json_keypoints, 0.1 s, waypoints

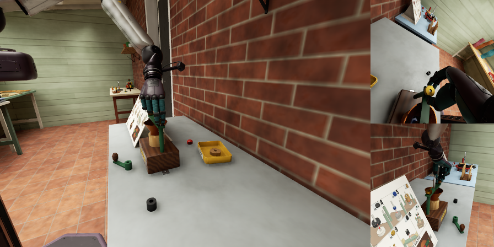R 415 -350 192, 1 -1 -100, -61 -79 0, 21, tips 13 27 124, 24 63 125, 6 62 125, -10 43 56, -22 42 51. Base. Camera 98 -793 348, 67 68 -31, 71 -71 -2
{"arm": {"points": [414.0, -349.5, 312.5, 427.1, -334.4, 192.4, 402.2, -366.5, 192.5], "thumb": [13.0, 26.7, 123.8], "index": [24.1, 62.5, 124.6], "middle": [6.4, 62.1, 125.0], "ring": [-10.4, 43.3, 56.1], "little": [-22.3, 42.0, 51.0]}, "base": [0.0, 0.0, 0.000]}

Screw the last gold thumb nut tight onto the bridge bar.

{"arm": {"points": [415.1, -349.5, 311.3, 427.8, -351.4, 191.3, 402.2, -348.0, 191.3], "thumb": [19.2, 47.6, 117.8], "index": [22.3, 53.9, 122.1], "middle": [6.1, 55.7, 122.4], "ring": [-9.8, 41.8, 56.5], "little": [-21.5, 41.1, 50.9]}, "base": [0.0, 0.5, 0.000]}
